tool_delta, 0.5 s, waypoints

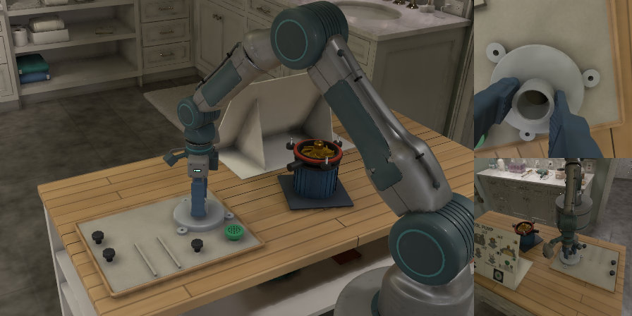R -75 765 1166, 0 100 0, 2 0 100, 43. Camera 805, 1 48 88, 100 -2 0

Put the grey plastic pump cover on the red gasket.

R500501474500500500491
